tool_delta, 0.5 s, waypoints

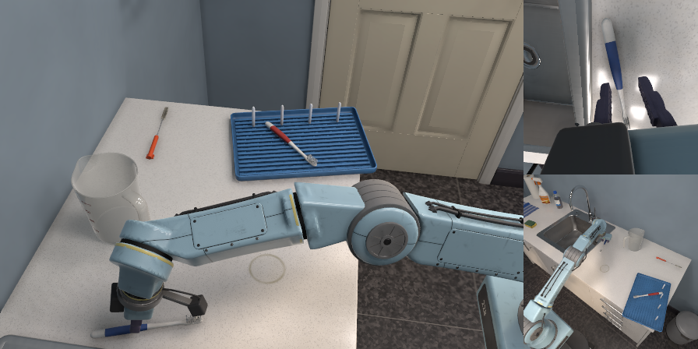R -203 760 419, -24 97 -4, -16 0 99, 36. Camera 1708, 1 70 71, 100 -1 0

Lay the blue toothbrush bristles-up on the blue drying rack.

R502503526
